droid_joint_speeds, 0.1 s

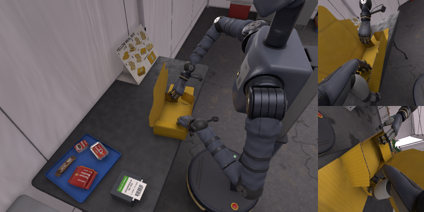R joints 60 61 -110 103 100 -8 -87, 435 -208 804, 47 4 -88, -9 100 0, 0, tips 13 41 122, 17 53 125, 4 53 124, -13 52 122, -29 51 109. L joints -9 28 -40 123 19 -55 -6, 311 35 820, 6 -8 -99, -61 79 -10, 74, tips 15 -3 124, 21 -89 125, 4 -95 125, -13 -98 122, -27 -93 108. Torso joints 779. Base. Camera 272 733 1759, 19 -65 -73, -97 -25 -3

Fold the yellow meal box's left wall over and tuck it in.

[-0.01, -0.02, 0.00, -0.01, -0.01, 0.01, 0.01, 1.00, 0.000, 0.000, 0.000, 0.000, 0.000, 0.000, 0.000, 0.000, 0.000, 0.000, 0.000, 0.000, 0.000, 0.000, 0.000, 0.05, -0.12, 0.01, -0.06, -0.08, -0.09, 0.07, 0.32, 0.000, -0.050, 0.005, 0.000, 0.031, 0.005, 0.000, 0.019, 0.000, 0.001, 0.011, 0.000, 0.000, 0.000, 0.000, 0.000, 0.000, 0.000, 0.00]
